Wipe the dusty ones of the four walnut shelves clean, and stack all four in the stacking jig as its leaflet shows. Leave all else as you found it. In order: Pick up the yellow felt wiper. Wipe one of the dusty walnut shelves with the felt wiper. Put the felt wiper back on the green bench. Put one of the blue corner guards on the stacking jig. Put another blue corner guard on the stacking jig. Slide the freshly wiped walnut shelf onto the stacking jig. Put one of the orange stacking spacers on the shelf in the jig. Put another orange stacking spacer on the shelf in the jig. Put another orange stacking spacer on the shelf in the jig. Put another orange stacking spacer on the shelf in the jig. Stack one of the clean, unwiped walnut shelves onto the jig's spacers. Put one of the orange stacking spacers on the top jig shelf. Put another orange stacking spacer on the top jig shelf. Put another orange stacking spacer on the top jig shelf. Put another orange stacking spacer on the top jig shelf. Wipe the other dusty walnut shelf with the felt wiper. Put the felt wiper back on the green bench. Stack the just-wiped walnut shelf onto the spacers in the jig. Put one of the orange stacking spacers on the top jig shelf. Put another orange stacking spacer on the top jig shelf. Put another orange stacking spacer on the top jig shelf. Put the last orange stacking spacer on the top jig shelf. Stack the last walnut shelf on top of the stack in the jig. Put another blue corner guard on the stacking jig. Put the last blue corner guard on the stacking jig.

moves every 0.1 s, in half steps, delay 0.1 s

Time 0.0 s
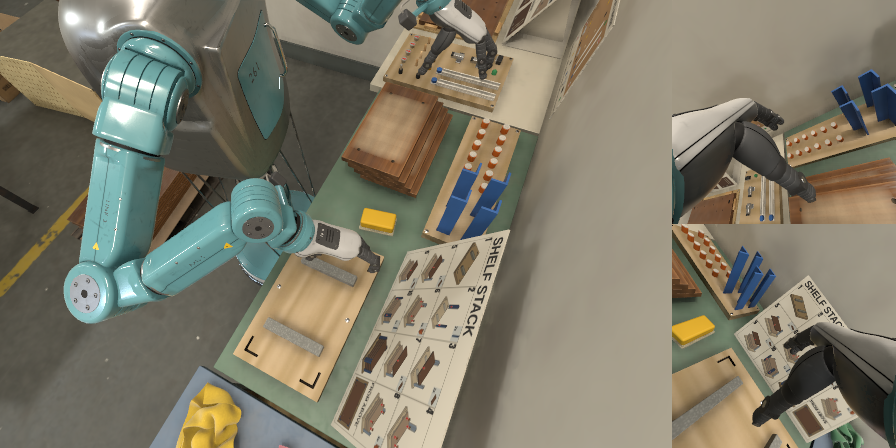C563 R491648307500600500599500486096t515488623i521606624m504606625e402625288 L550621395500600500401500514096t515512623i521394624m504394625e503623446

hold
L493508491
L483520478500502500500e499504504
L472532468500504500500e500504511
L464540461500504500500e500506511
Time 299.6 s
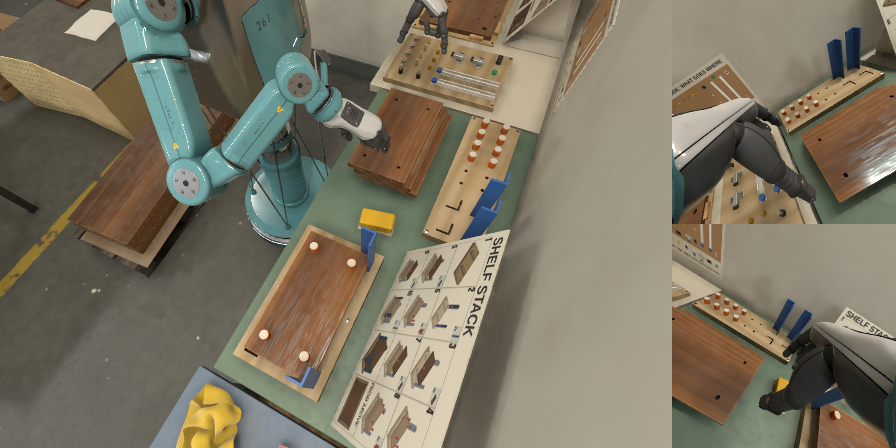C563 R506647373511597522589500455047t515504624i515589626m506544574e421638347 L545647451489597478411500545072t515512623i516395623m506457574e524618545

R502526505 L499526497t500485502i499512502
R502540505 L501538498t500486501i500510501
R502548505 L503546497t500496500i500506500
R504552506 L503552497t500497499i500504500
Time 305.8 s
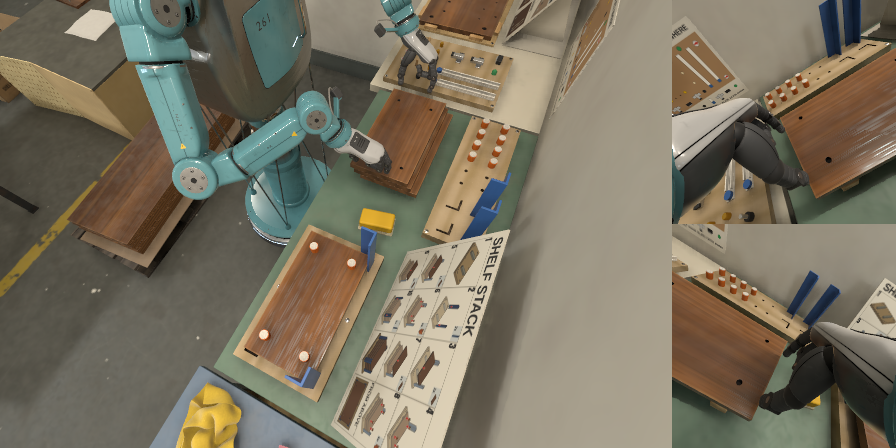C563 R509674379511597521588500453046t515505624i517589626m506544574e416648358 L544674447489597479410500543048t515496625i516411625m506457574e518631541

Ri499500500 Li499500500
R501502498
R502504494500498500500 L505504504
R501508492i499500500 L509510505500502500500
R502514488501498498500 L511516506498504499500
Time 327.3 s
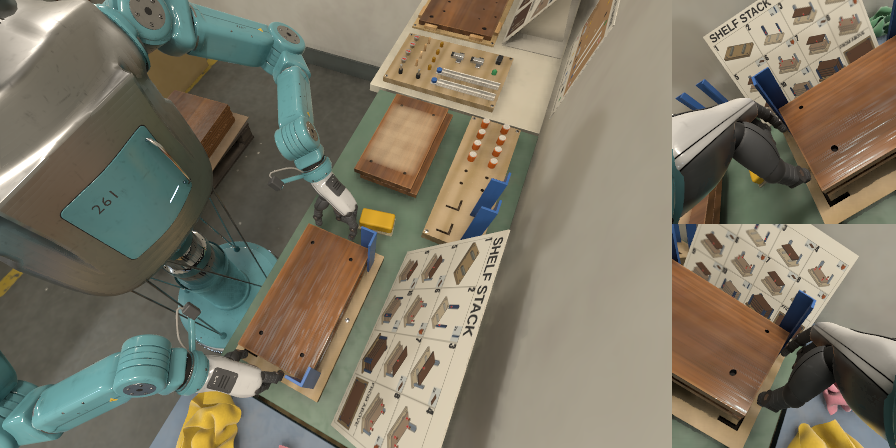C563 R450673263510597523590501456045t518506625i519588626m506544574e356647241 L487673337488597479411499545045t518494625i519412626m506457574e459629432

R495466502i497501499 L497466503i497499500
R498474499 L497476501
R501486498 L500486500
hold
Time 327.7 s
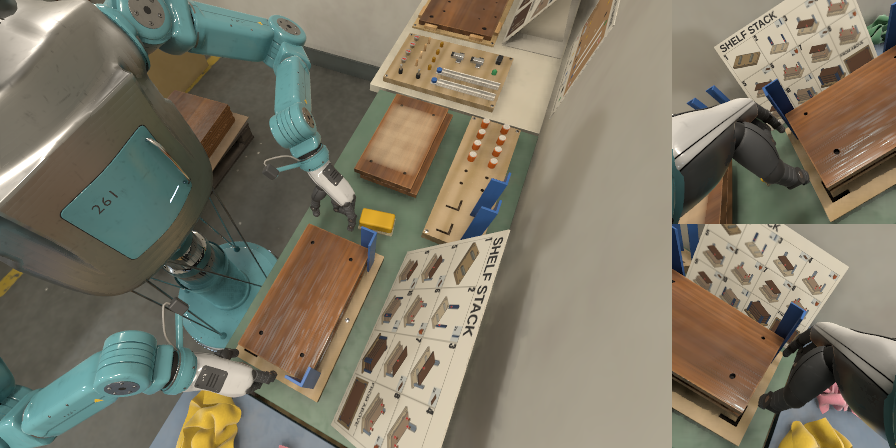C563 R449667263510597523590501456047t516505625i516589625m506544574e357646240 L487666338488597479411499545047t516495625i515411626m506457574e460627432

hold
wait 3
R501500503
hold
hold
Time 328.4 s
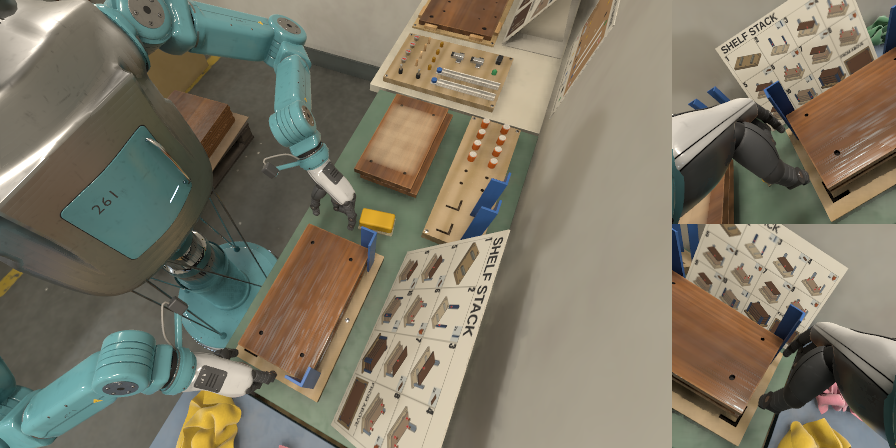C563 R449667263510597523590501456047t516504625i516589625m506544574e357646240 L487666338488597479411499545047t515495625i515411626m506457574e460627432

hold
R500494500 L501496498
R500480500e501488509 L501482498e489500494
R500464500e500474517 L501464498e479492492
R500452500e500464517 L498452499e478482491
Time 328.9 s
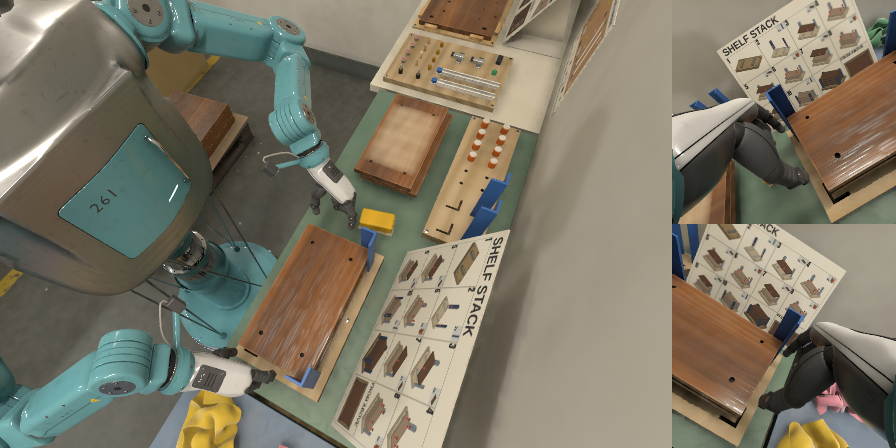C563 R449663263510597523590501456047t516504625i516589625m506544574e358645240 L487663337488597479411499545047t515495625i515411626m506457574e459627431

R500446500e503462514 L500446500e480478490
R500448500e503462514 L500450500e482476491
R500454500e499462513 L500456500e484474492
R500460500e498464512 L500458500e484474492
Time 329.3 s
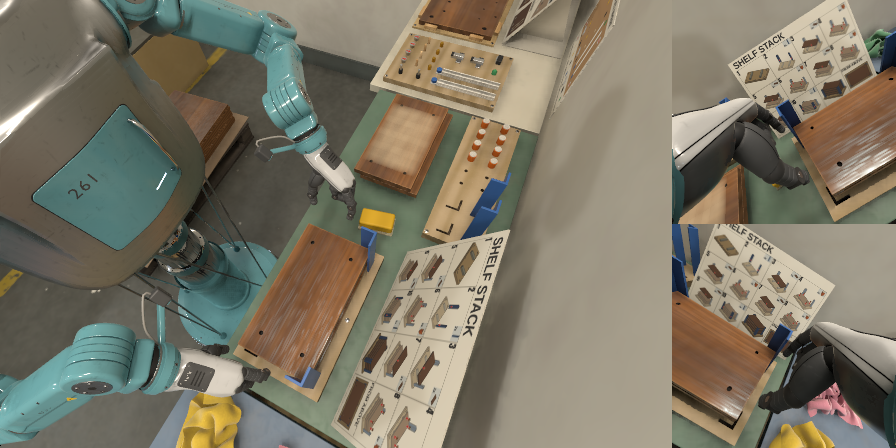C563 R449651263510597523590501456047t516504625i516589625m506544574e358635244 L487651337488597479411499545047t515495625i515411626m506457574e454621429

R500464500e497466514 L500464500e482478491
R500478500e494472517 L500478500e478484491
Re495488513 Le483498494
hold
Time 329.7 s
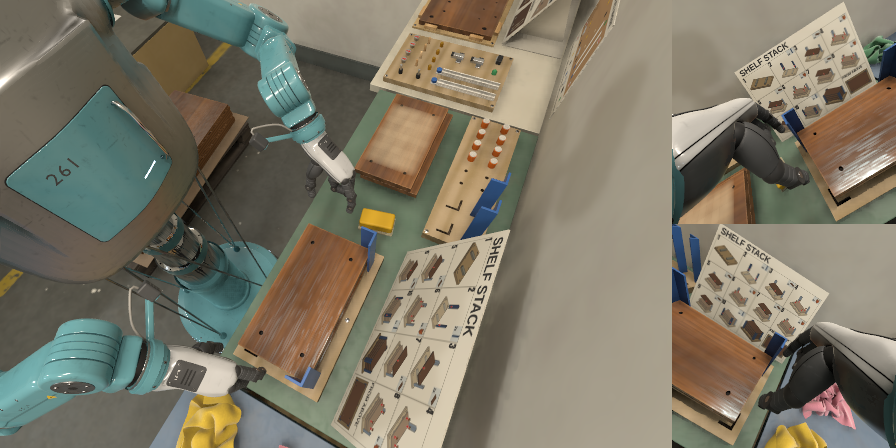C563 R449646263510597523590501456047t516504625i516589625m506544574e357629247 L487646337487597479411498546047t515495625i515411626m506457574e450618427

hold
hold
hold
Lt500501500
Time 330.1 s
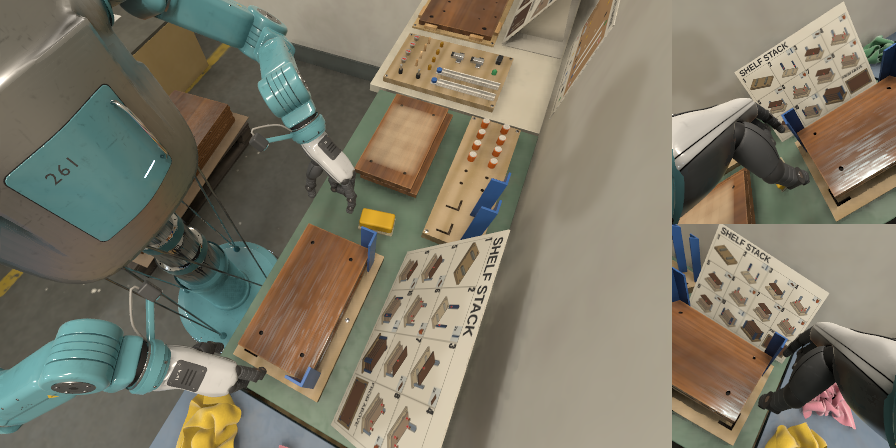C563 R449646263510597523590501456047t516504625i516589625m506544574e357630247 L487646337488597479411499545047t515495625i515411626m506457574e450618427

Lt500504500i501496500m500500508
Lt500509500i504490500m499491529
Lt500513499i506487499m499463546
Lt500513498i506489499m501440539
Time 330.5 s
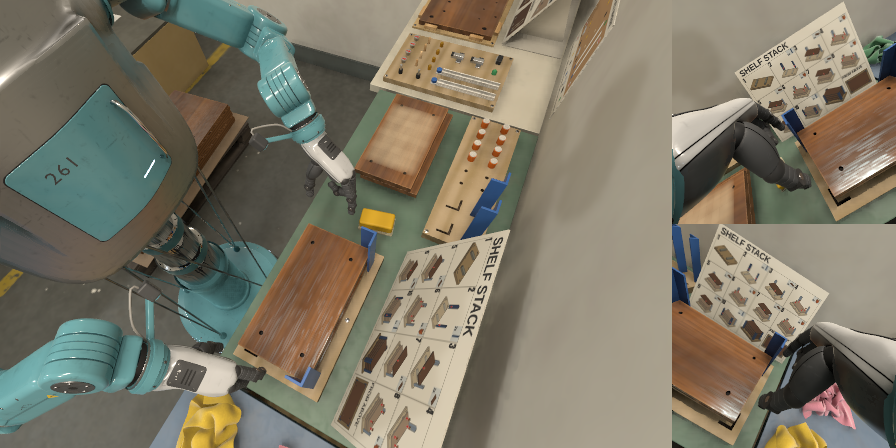C563 R449646263510597523590501456047t516504625i516589625m506544574e357630247 L487646337488597479411499545066t515504625i519401625m505446606e450618427

Li505494499m501455520
Lm501475502
Li501499500m500489500
Lm500493500
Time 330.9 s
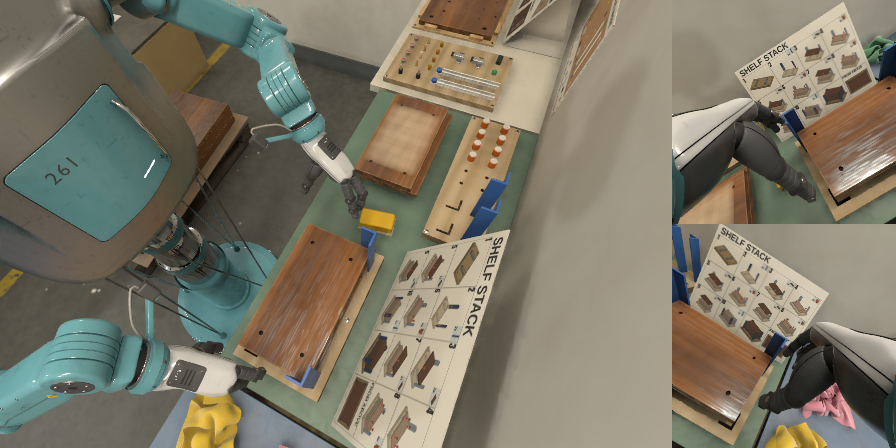C563 R449646263510597523590501456047t516504625i516589625m506544574e357630247 L487646337488597479411499545096t515512623i524394624m506398625e450618427

Lm500496500 B500502498
B499507491
R502500501 B497515480
B495524467
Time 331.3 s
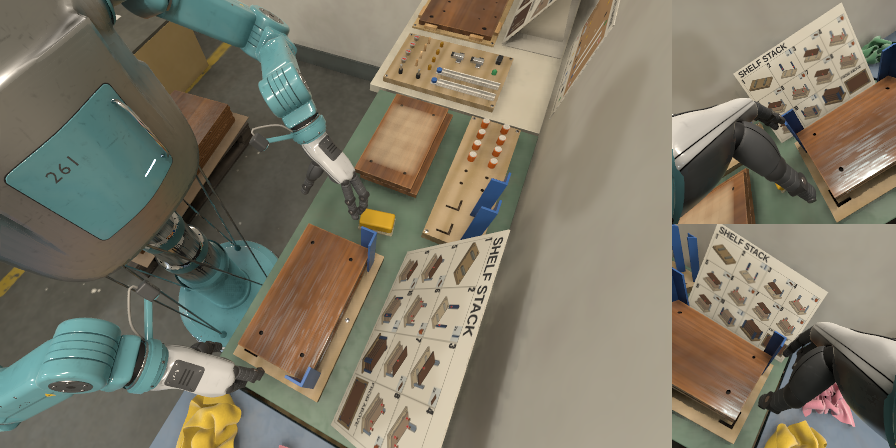C563 R447647263511597523588502453047t516504625i516589625m506544574e355630251 L487646337487597479412498548096t515513623i524395625m506394625e454618428

L501500503 B494533456
B494540447
B494546439
B493550432
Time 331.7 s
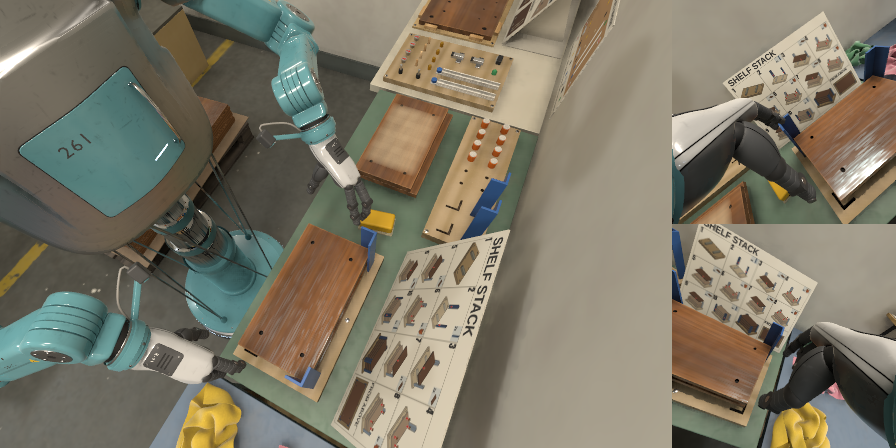C563 R439646269514597521580501440047t516504625i516589625m506544574e346630271 L490646334484597482421499561096t515513623i524395625m506394625e471618430

B493553428
B493555426
B492555425
B492554427
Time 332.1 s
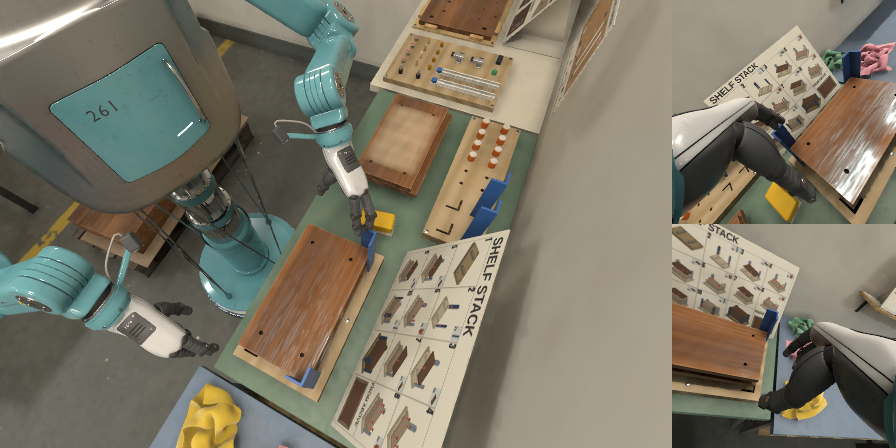C563 R428646278519597517564501423047t516504625i516589625m506544574e337630301 L492646331480597486437499578096t515513623i524395625m506394625e496618427

B493551431
B494547437
B494541444
B495534453
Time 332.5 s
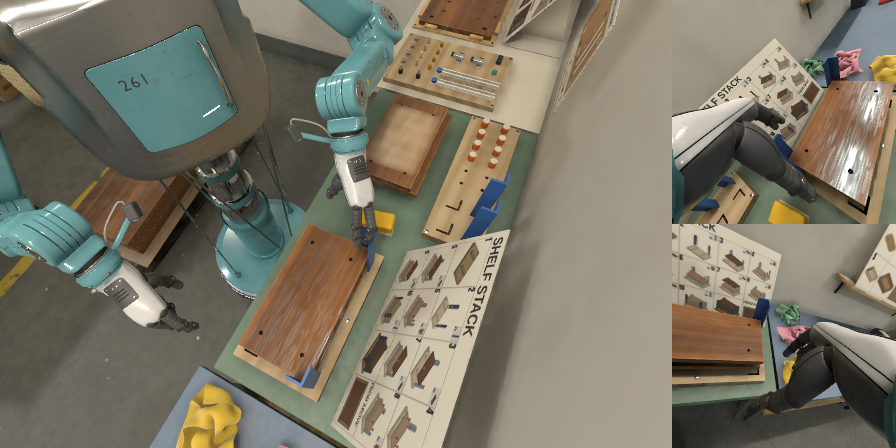C563 R421646287521597513549501413047t516504625i516589625m506544574e336630323 L494646327478597490452499588096t515513623i524395625m506394625e512618422

B496526464
B497518475
B498510487
hold
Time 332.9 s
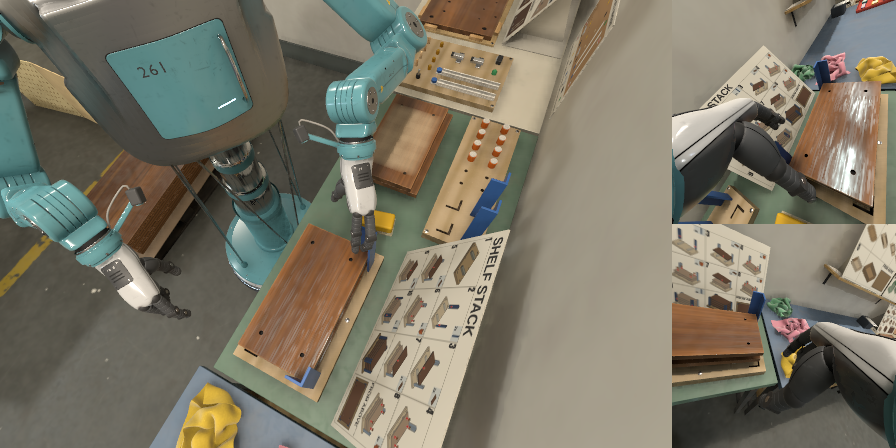C563 R418646293522597511540501408047t516504625i516589625m506544574e338630340 L495646325477597492462499592096t515513623i524395625m506394625e525618417

hold
hold
hold
hold
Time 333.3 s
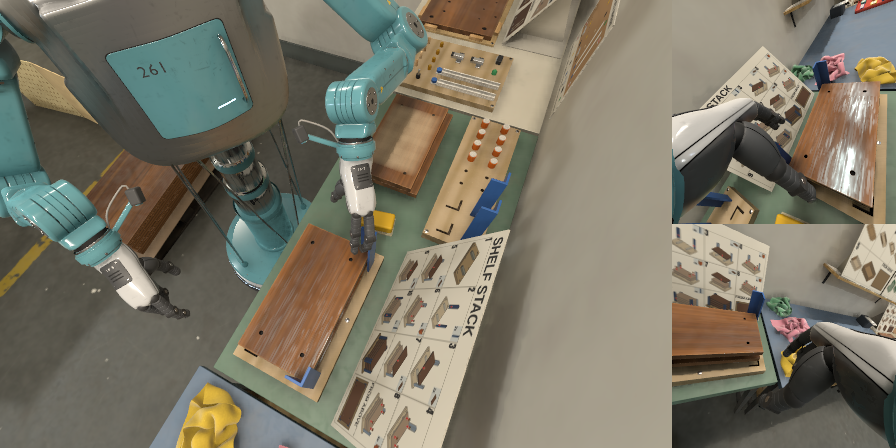C563 R418646292522597511540501408047t516504625i516589625m506544574e338630340 L494646325477597492461499592096t515513623i524395625m506394625e525618417

L513500516501496496500t500497501i500503501m500503500
L528500534503490493500t500492502i500509501m500508500
L547502552504484491500t500489501i500512500m500512500
L559502563507480488500t500488501i500510500m500512500
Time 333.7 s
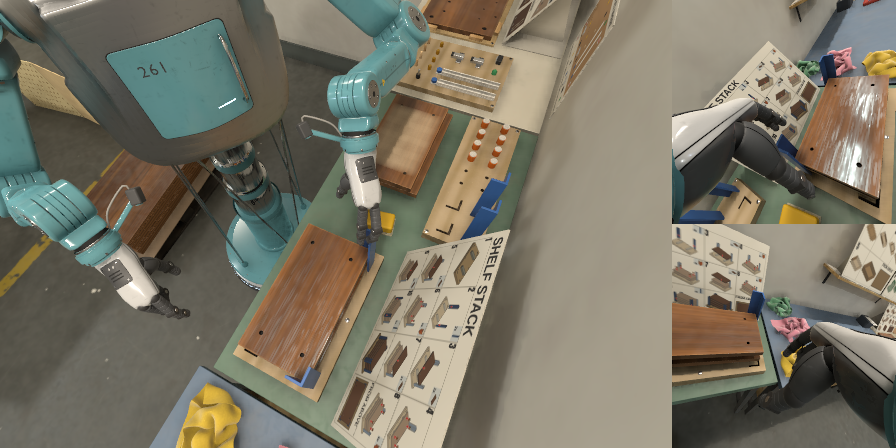C563 R418646292522597511540501408047t516504625i516589625m506544574e338630340 L500646331482598492455499589087t516505625i524405626m506402625e527616423

L564506569508478486500t500490500i500509500m500512500
L566512568508478486500t500490500i500512500m500512500
L565520565504478489500t500490500m500512500
L566524562504478491500t500490500i500510500m500512500
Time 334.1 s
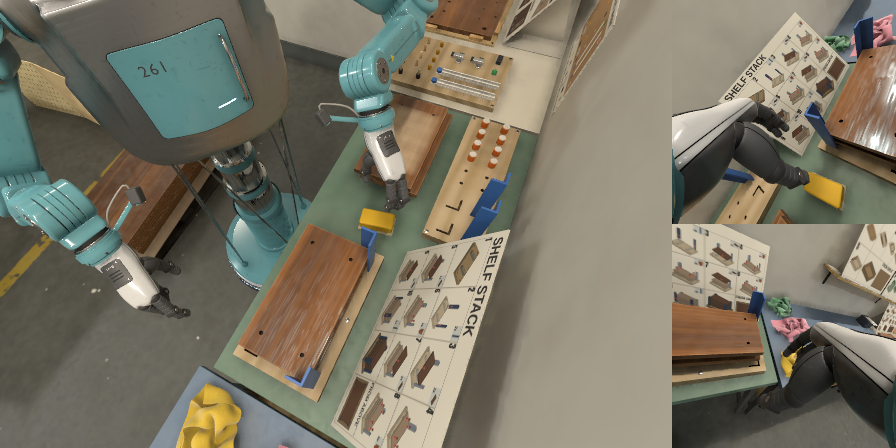C563 R418646293523597511540501408047t516504625i516589625m506544574e338630340 L515649346492600494441500581059t516492625i523418626m506417625e531609437

L565530559504478491500t500491500m500510500
L567536555504476491500t500491500i500505500m500505500e511456549
L566538557503476493500t500501500i500502500m500501500e512454543
L567534560503476493500t500500499i500504499m500502499
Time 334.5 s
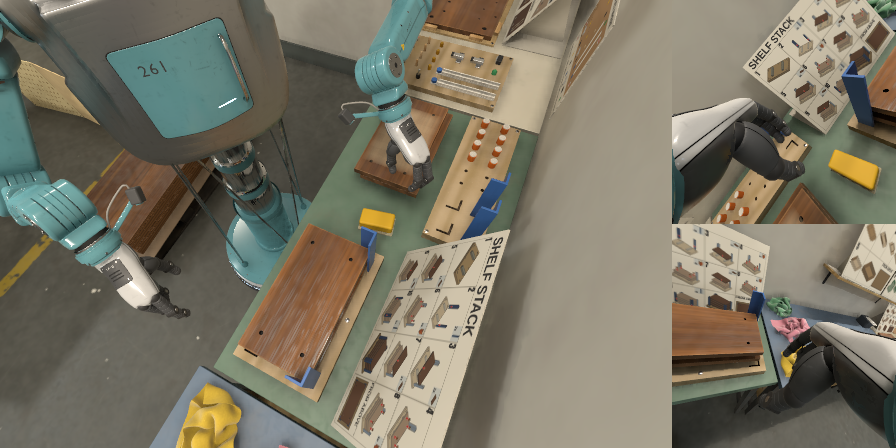C563 R418646293522597511540501408047t516504625i516589625m506544574e338630340 L529656358499600495428503570043t516483625i523425626m506426625e534599448

L569534560503478493500t500498500i500503500m500502500
L572532557504478491500t500497500i500501500m500501500
L573534556504478491500t500497500i500501500m500501500
L571536555501476492500t500499500m501500500
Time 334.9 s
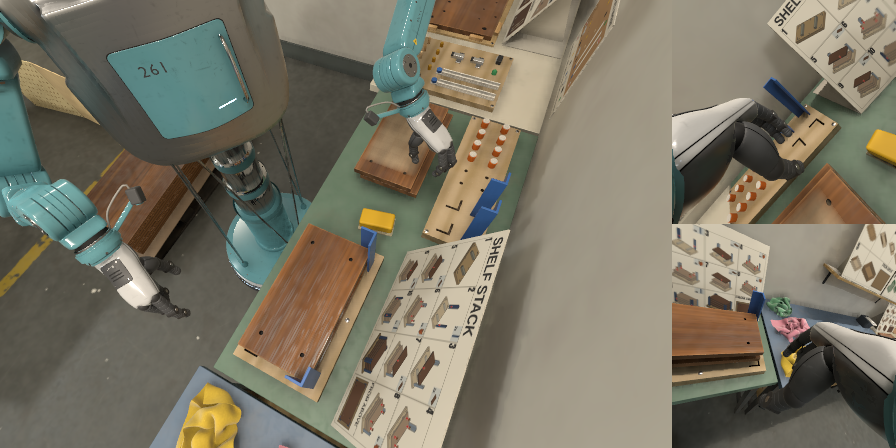C563 R418646293522597511540501408047t516504625i516589625m506544574e338630340 L543662369505600497419505559040t516482625i523427625m506428625e535592453

L571536555501476492500t500497500i500502500m500501500
L571534555504478491500i501500500m500500501
L574536554504480491500m500499500
L576536553501480492500i500499500e495500507
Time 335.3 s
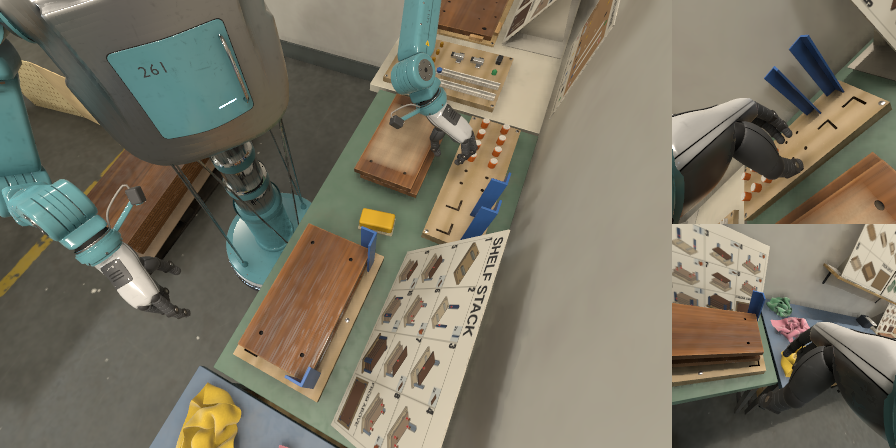C563 R418646293522597511540501408047t516504625i516589625m506544574e338630340 L558670381511599500411510545036t516479625i524428625m506428626e535588456

L577536551501480492500e494508504
L577534546501480492500
L566534540500482494500m500501500
L553532535500486494500
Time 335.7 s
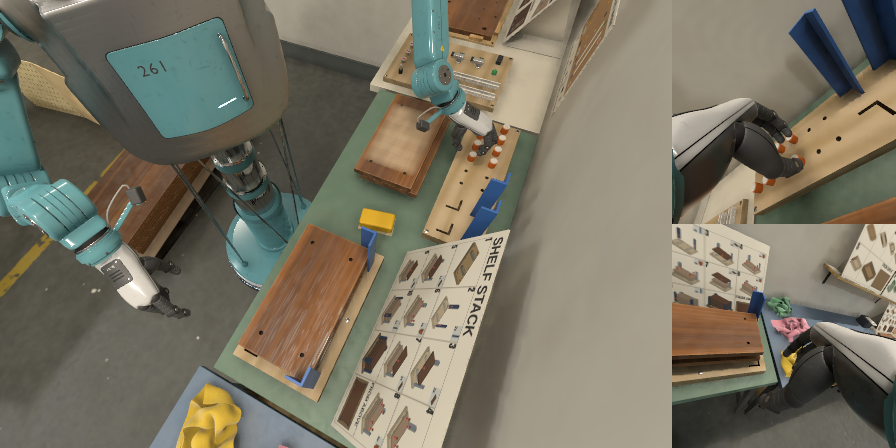C563 R418646293522597511540501408047t516504625i516589625m506544574e338630340 L576678392516599502406515530037t516479625i524428625m506427625e533592457

L530534522
L510536508
L500532500
L498526499
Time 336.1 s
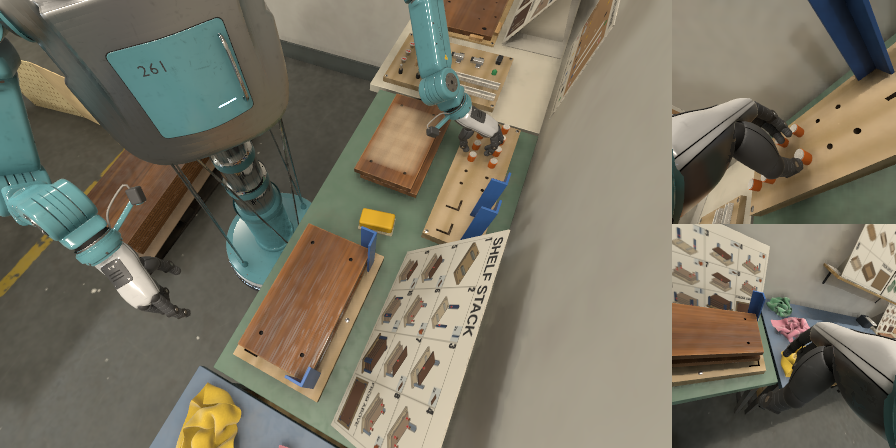C563 R418646293522597511540501408047t516504625i516589625m506544574e338629340 L580685395518598503405516527036t516479625i524428625m506428625e530599457

L498522499
L496518499
L496514499
L498510499
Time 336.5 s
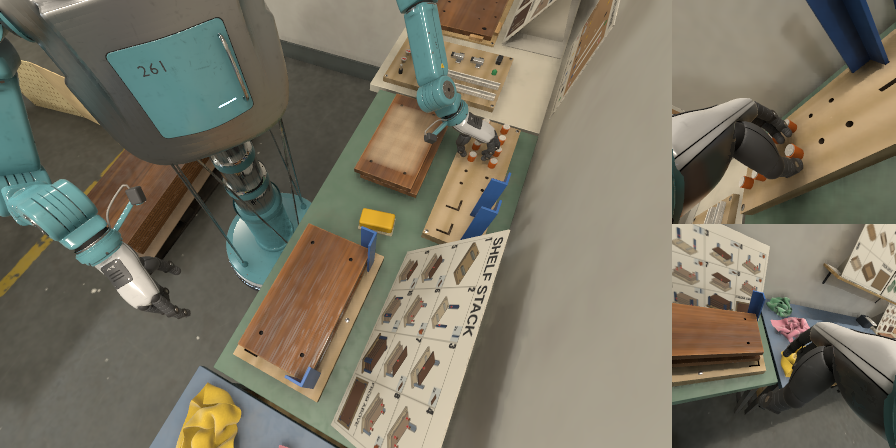C563 R418646293522597511540501408047t516504625i516589625m506544574e338629340 L580689395518598503405516527036t516479625i524428625m506428625e528603456

L498506499
hold
L500500500500498500500
hold
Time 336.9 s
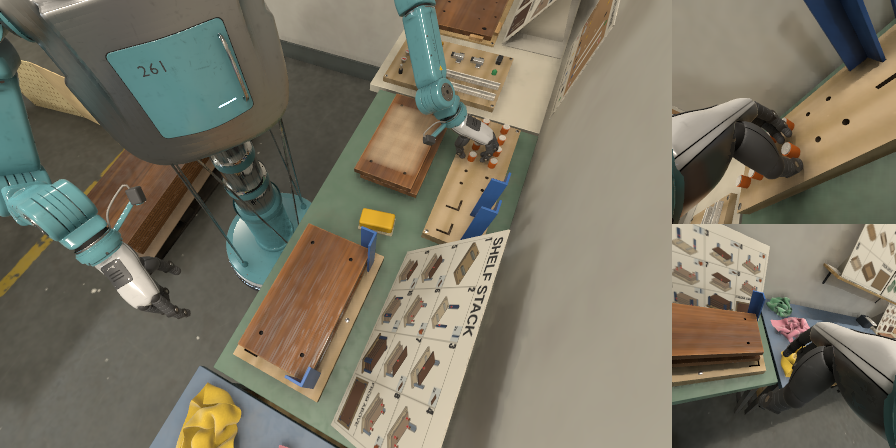C563 R418646293522597511540501408047t516504625i516589625m506544574e338629340 L580690395518598503405516527036t516479625i524428625m506428625e528604456

hold
L500502504t499497500i500503500m500502500
L502502507t499494500i500505500m500505500
L502502505i500505500
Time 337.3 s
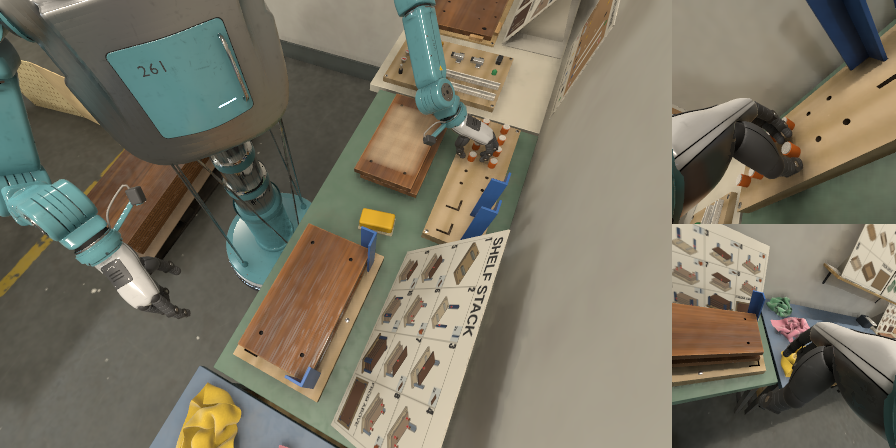C563 R418646293522597511540501408047t516504625i516589625m506544574e338629340 L580690395518598503405516527031t515476625i524430625m506430625e527604456

Lt500495500i500505500m500505500
Lt500495500i500505500m500505500
Lt500495500i500505500m500505500
Lt500495500i500505500m500505500
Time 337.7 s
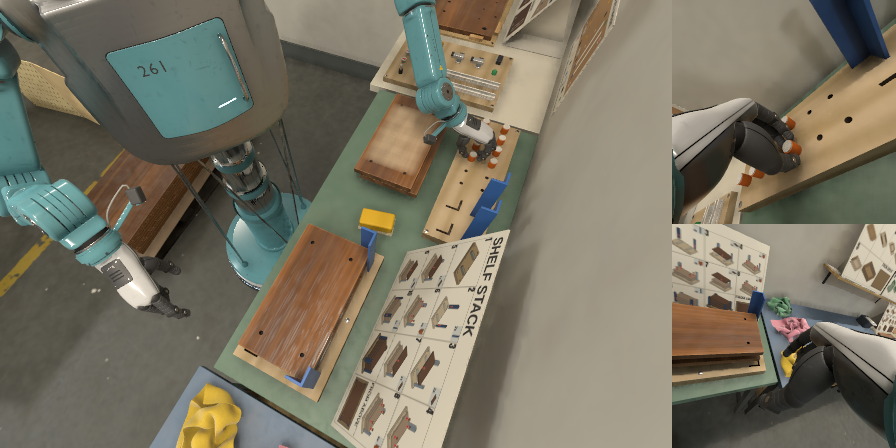C563 R418646293522597511540501408047t516504625i516589625m506544574e338629340 L580690396518598503405516527019t515470625i524437625m506437625e527604456

Lt500500499i500505500m500505500
Li500505500m500505500
Li500500499m500505500
Lm500505500
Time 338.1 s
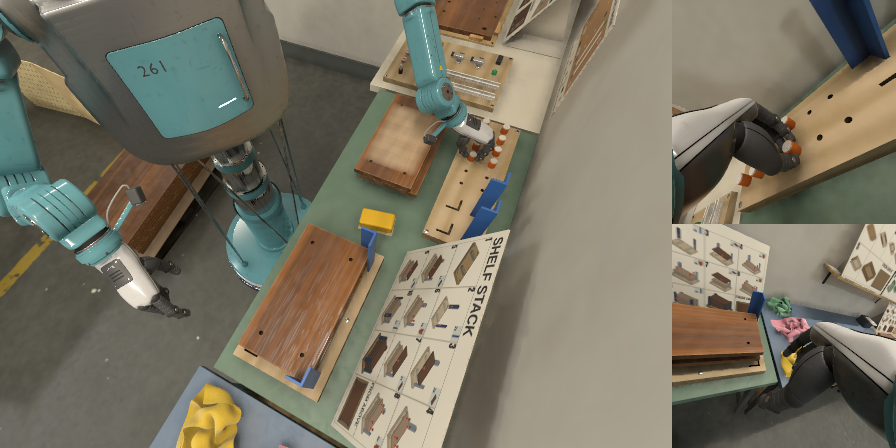C563 R418646293522597511540501408047t516504625i516589625m506544574e338629340 L580690396518598503405516527015t515472624i524440626m506442625e527604456

Li500502500m500500499
Lt501494499i499505500m500501499
Lt501491498i499506499m500502498
Lt500492499i499504499
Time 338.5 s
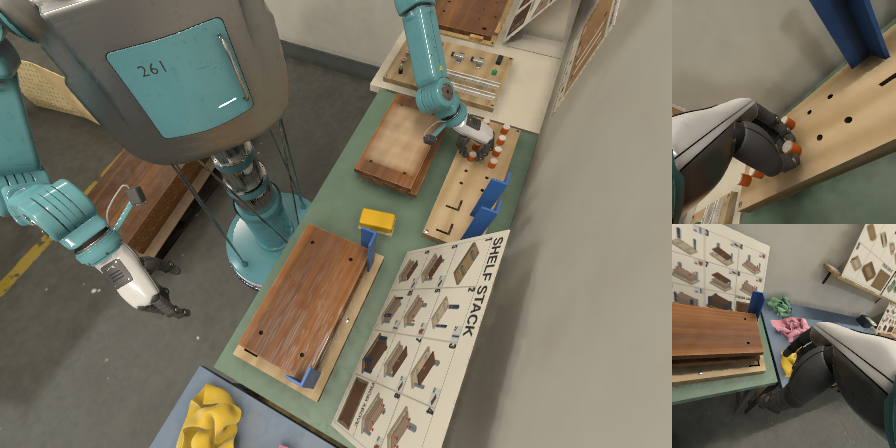C563 R418646293522597511540501408047t516504625i516589625m506544574e338629340 L580690396518598503405516527014t515471624i524441626m506443625e527604456

hold
hold
Lt501493498
hold
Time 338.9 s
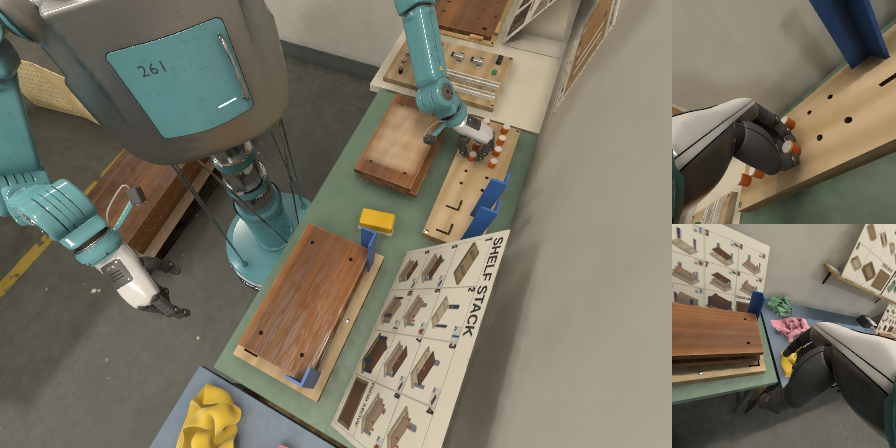C563 R418646293522597511540501408047t516504625i516589625m506544574e338629340 L580690396518598503405516526013t515470624i524441626m507443625e527604456

L500496500
L500490500
L502484501
L502480501
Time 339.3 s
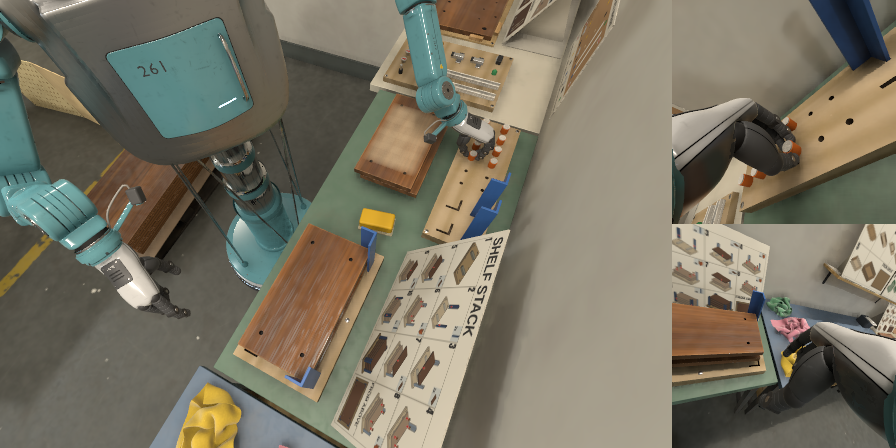C563 R418646293522597511540501408047t516504625i516589625m506544574e338629340 L580689396518598503405516526013t515470624i524441626m507443625e528603456

L500474500
L496470499500502500500
L479470492500504500500e516466504
L464466482500508500500
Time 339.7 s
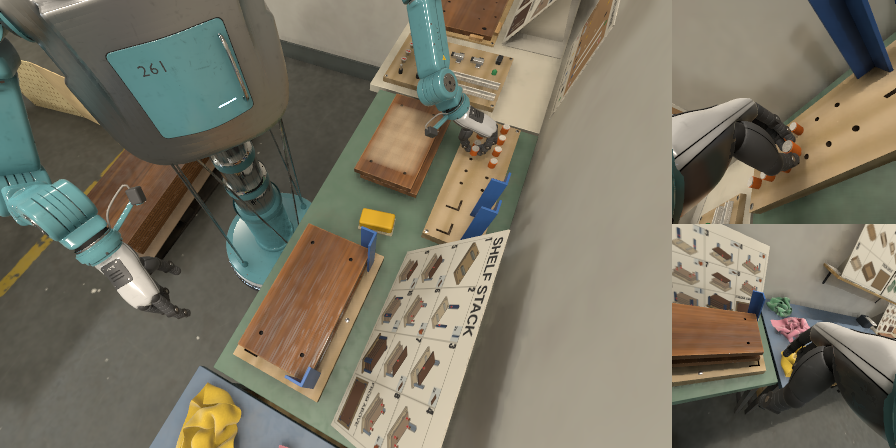C563 R418646293522597511540501408047t516504625i516589625m506544574e338630340 L578683395518598503405517528013t515470624i524441626m507443625e531596458

L448460474500512500500
L435454469500516500500t501492498i499505498
L422464462500520500500t501493498
L418476456500522500500t501492498
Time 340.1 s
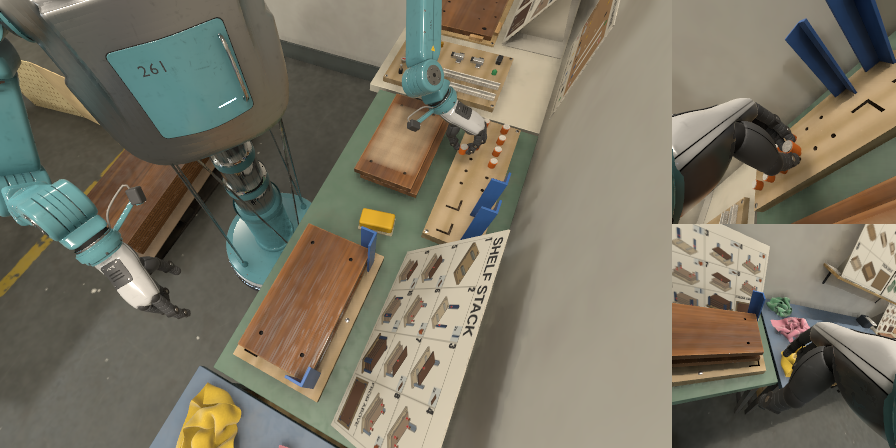C563 R418646293522597511540501408047t516504625i516589625m506544574e338630340 L565674388519598501409517538013t515470624i524441625m507443625e533590459

L415484453500524500500t501491497i499506498m500503499
L415484448500524500500t501492498i499505498
L415488446500524500500t501494499i499504499m500502500e489540489
L416490445499526502500
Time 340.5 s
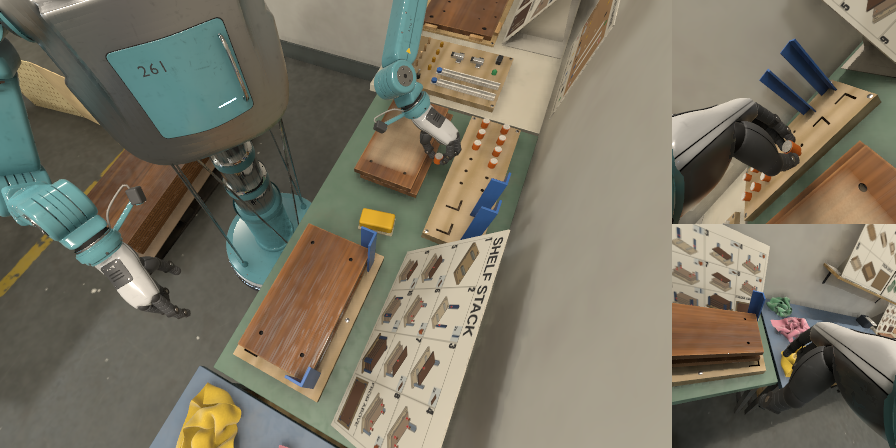C563 R418646293522597511540501408047t516504625i516589625m506544574e338630340 L547671378519598498417518554013t515470624i524441625m507443625e531597458

L415490446499526502500
L415488453500524500500t501493498
L416488455500524500500
L417488454500526500500
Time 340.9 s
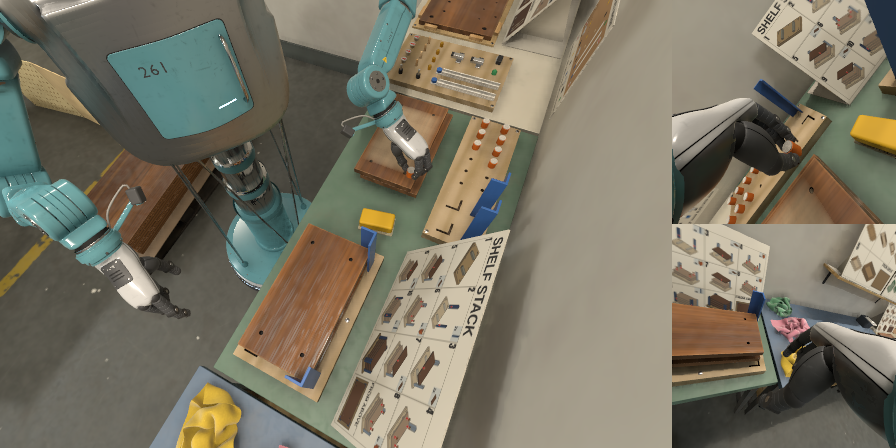C563 R418646293522597511540501408047t516504625i516589625m506544574e338630340 L529668367518598494429517568013t515470624i524441626m507443625e526607454

L417488454499526502500e481542471
L415488455499524502500e479542466
L415488455500524500500e476546463
L415490453500526500500
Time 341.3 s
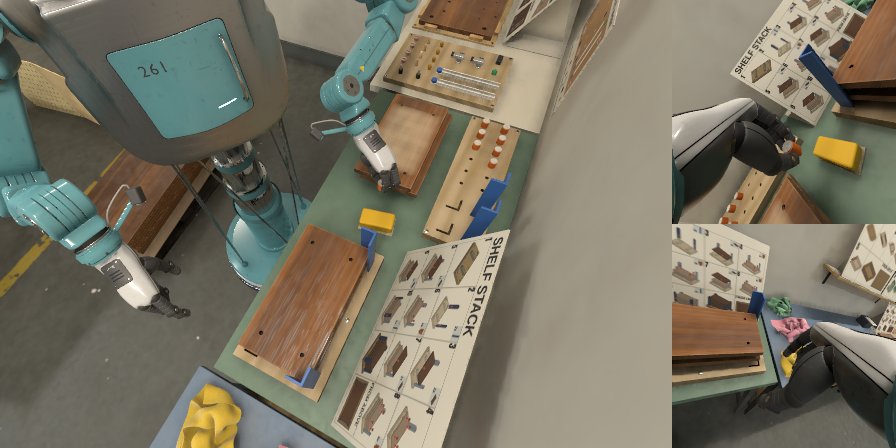C563 R418646293522597511540501408047t516504625i516589625m506544574e338630340 L510666357517598491442517580013t515470624i524441626m507443625e521617447

L419492448500526500500
L425492444499526502500
L432494438499526502500
L436496431500528500500
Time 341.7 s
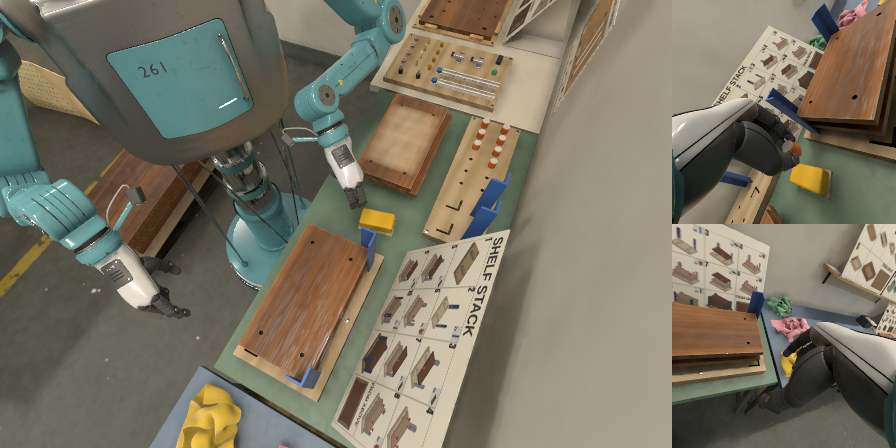C563 R418646293522597511540501408047t516504625i516589625m506544574e338630340 L494664345515598488458517589013t515470624i524441626m507443625e515626436

L441498424500528500500e483520427
L444502421499528502500e485514426
L450502419499526502500t501492498i499505498m499503498e483510425
L453502416499526502500t501491498i499506498
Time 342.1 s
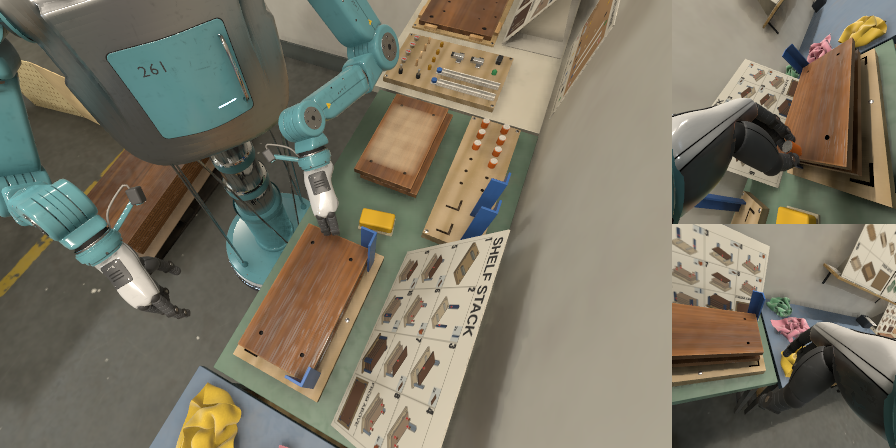C563 R418646293522597511540501408047t516504625i516589625m506544574e338630340 L482664328512598486477517596013t515470624i524441626m506443625e511630420

L459500410500524500500t501490498
L466500408500520500500
L469500407499520502500m500503499
L471500408499520502500
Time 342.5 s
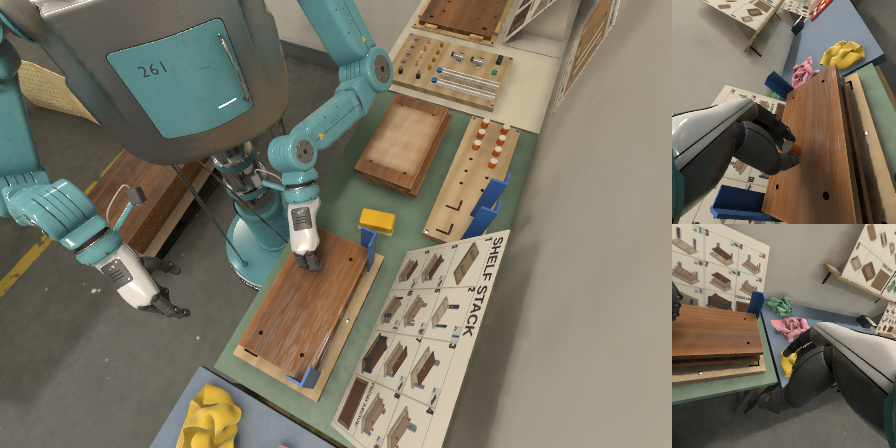C563 R418646293522597511540501408047t516504625i516589625m506544574e338630340 L474664308510598484493516598012t514469624i524441625m506443625e506629402

L469500407497520501500
L468500409497520501500
L477498410499518502500
L487498410500514500500
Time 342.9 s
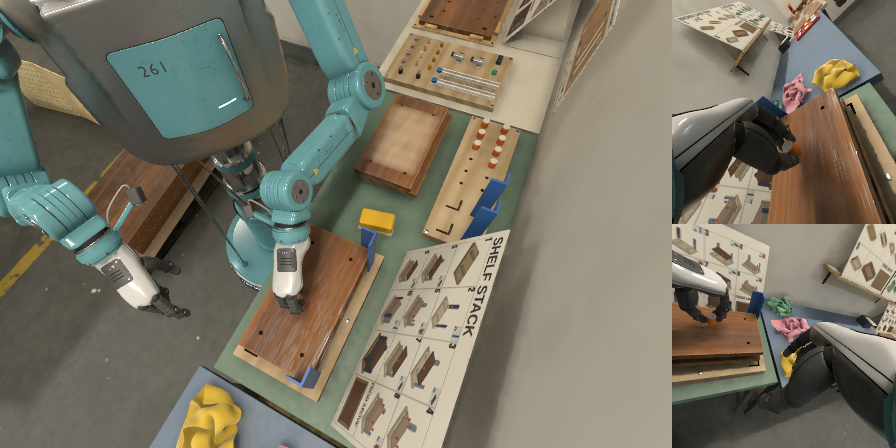C563 R418646293522597511540501408047t516504625i516589625m506544574e338630340 L468664291508598483506517598012t514469624i524441625m506443625e501626390

L503500413500510500500
L514506424
L517512444497502501500
L513514464
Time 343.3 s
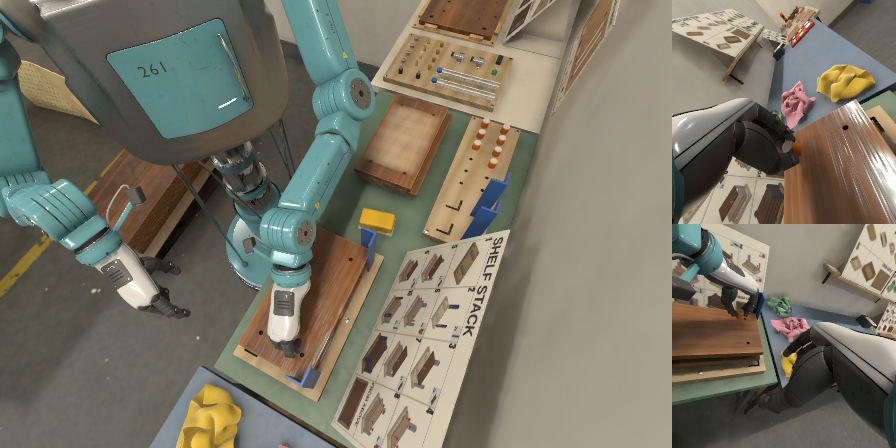C563 R418646292522597511540501408047t516504625i516589625m506544574e338630340 L469665273506598483513517598012t514469624i524441625m506443625e494617373

L508510484
L504504495t501493498m500502499
Lt501494498i499505498
Lm500501500
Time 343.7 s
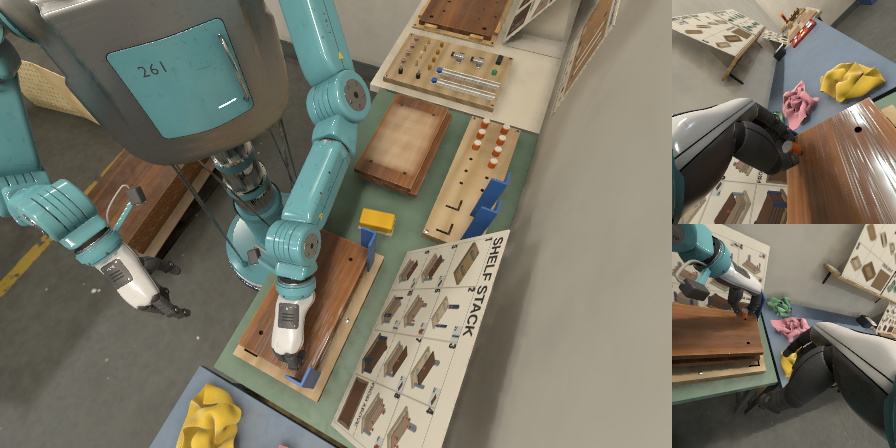C563 R418646293522597511540501408047t516504625i516589625m506544574e338630340 L470666271506598482513517598013t514470624i524441625m506443625e493616371

hold
hold
L501504496501502503500
L504506491501504503500
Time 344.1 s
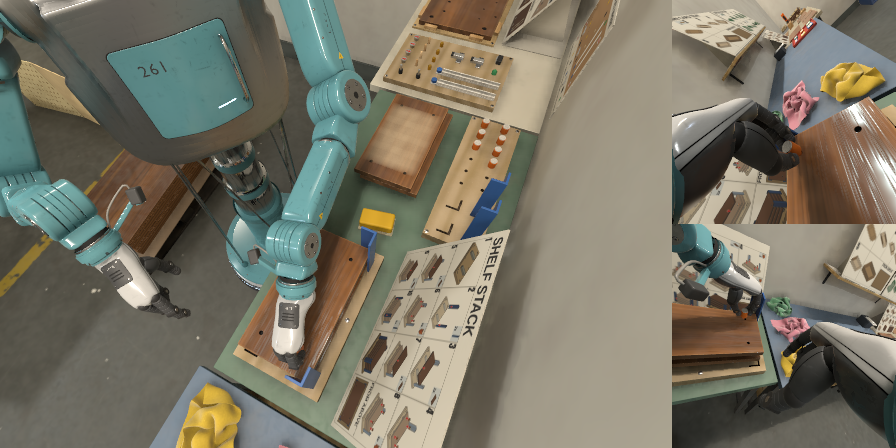C563 R418646293522597511540501408047t516504625i516589625m506544574e338630340 L470667270506598482513517598013t514470624i524441625m506443625e493616371

L504506489500504504500
L504504489500504504500
L505502493
hold
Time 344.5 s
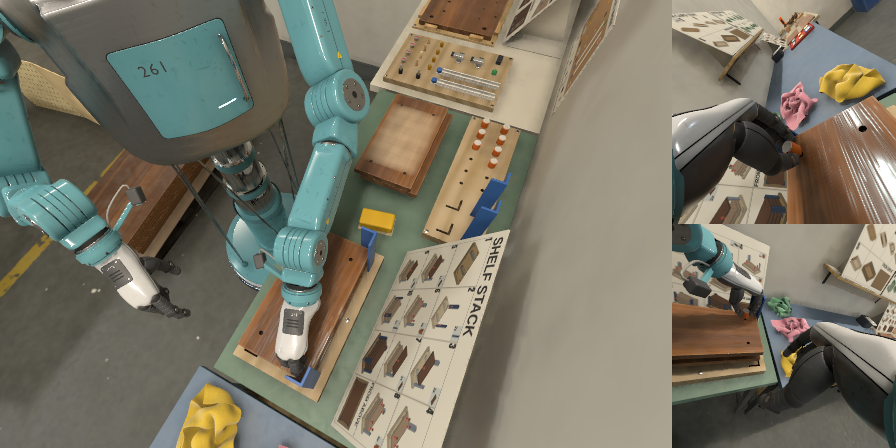C563 R418646293522597511540501408047t516504625i516589625m506544574e338630340 L471668268503598482515517597013t514470624i524441625m506443625e492614369

hold
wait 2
L502502501
L502504501
L500506500
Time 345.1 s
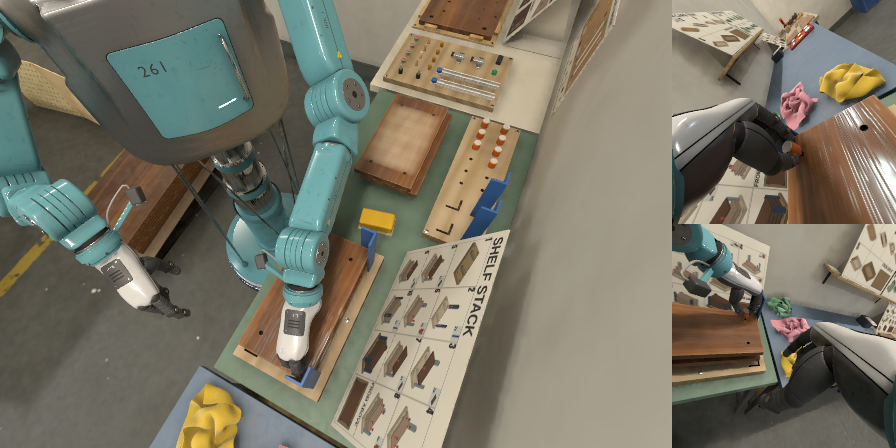C563 R418646293522597511540501408047t516504625i516589625m506544574e338630340 L471668268503598482515517597013t514470624i524441625m506443625e492614369

L498506499
L500506500
L500506500
L500506500
